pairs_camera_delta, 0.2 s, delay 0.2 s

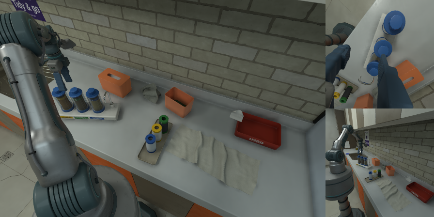R -508 -150 928, -1 65 76, -5 -76 65, 68. Base. Camera 901, 1 -65 -76

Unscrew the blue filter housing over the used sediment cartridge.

position x=-36 y=-2 z=+22 rotation rx=+0.0 ry=+10.7 rz=+12.5 grip=-3 | base forward=+0 left=+0 turn_left=+0.0
